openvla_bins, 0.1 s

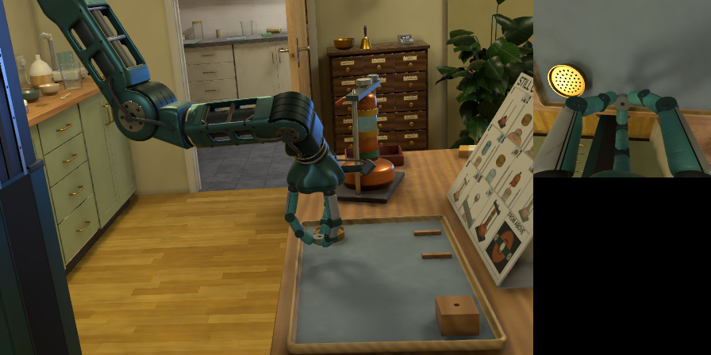R 94 103 1085, 8 95 30, -51 30 -80, 19, tips 0 -18 152, 16 9 152, -15 9 152. Base. Camera 484, -9 -95 -30

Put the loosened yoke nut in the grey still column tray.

129 131 129 128 128 128 8 128 128 128 128 128 128 128 128 128 128 128 128
